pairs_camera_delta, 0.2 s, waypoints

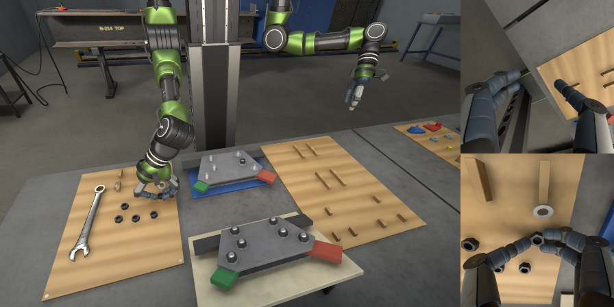R -214 136 670, -4 78 63, 92 -22 33, 13, tips 0 -17 129, 12 16 131, -12 10 131. L 478 -199 860, -4 77 64, -31 60 -74, 55, tips 0 37 146, 12 -35 146, -12 -36 146. Base. Camera 537, 4 -77 -63

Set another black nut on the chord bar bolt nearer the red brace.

R: position x=+0 y=-1 z=+1 rotation rx=+0.2 ry=+0.0 rz=-0.2 grip=-3 thumb thumb_x=+0 thumb_y=+3 thumb_z=+0 index index_x=+0 index_y=-3 index_z=-1 middle middle_x=+0 middle_y=+0 middle_z=-1 | L: position x=+0 y=+0 z=+0 rotation rx=+0.0 ry=+0.0 rz=-0.1 grip=+1 index index_x=+0 index_y=+0 index_z=+0 middle middle_x=+0 middle_y=+0 middle_z=+0 | base forward=+0 left=+0 turn_left=+0.0
